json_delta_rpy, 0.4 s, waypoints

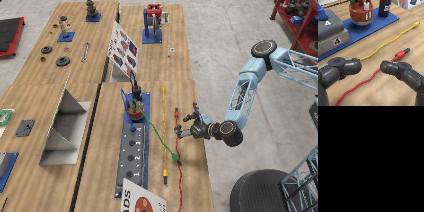R 681 -163 987, 70 -52 -49, -60 -80 -1, 29, tips 0 -27 158, 30 123 158, 0 25 160, -30 124 157. Camera 721 516 1928, 6 -64 -77, -100 -6 -3

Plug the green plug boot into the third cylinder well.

{"arm": {"position": {"x": -13.7, "y": 119.1, "z": -29.6}, "rotation": {"roll": 11.7, "pitch": 15.4, "yaw": -5.5}, "thumb": {"thumb_x": 0.0, "thumb_y": -0.1, "thumb_z": 0.0}, "index": {"index_x": 0.0, "index_y": 1.5, "index_z": -1.2}, "middle": {"middle_x": 0.0, "middle_y": -0.4, "middle_z": 0.1}, "ring": {"ring_x": 0.0, "ring_y": -0.3, "ring_z": 0.4}}}
